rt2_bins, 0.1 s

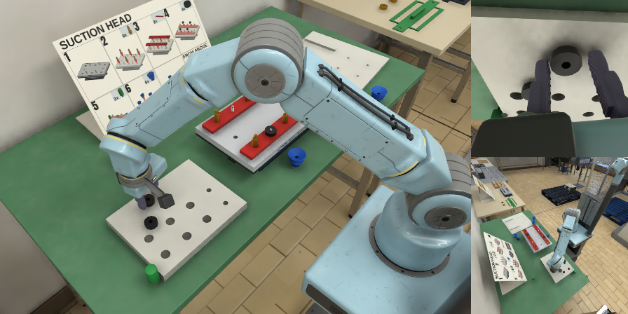R 544 327 41, 0 1 -100, 24 -97 -1, 36. Base. Camera 31 583 769, 46 -50 -73, -74 -67 0

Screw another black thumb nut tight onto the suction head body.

0 128 128 128 128 128 128 250 128 128 128
